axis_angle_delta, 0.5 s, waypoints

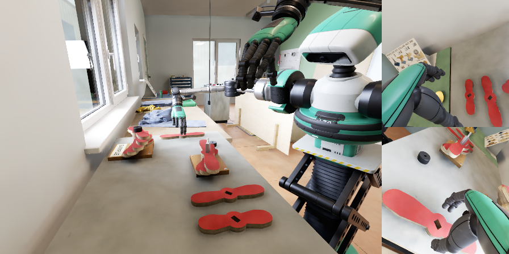R 392 -593 40, 0 0 -100, 39 92 0, 66, tips 15 6 125, 24 86 126, 6 87 126, -10 40 66, -21 39 60. L 524 -10 332, 0 0 -100, -100 0 0, 96, tips 15 12 123, 21 -106 124, 4 -106 125, -13 -107 122, -28 -104 102. Base. Camera 897 276 362, -52 -80 -29, -84 55 -2

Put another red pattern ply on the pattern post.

right position: -0.2 0.0 -2.3; rotation: 0.37 -0.92 0.14 0.1; gripper: 5.3; thumb: 0.0 0.5 0.0; index: 0.0 -0.9 0.0; middle: 0.0 -1.0 0.0; ring: 0.0 0.0 0.0; little: 0.0 0.0 0.0
left position: 0.0 0.0 0.0
base: 0.0 0.0 0.0
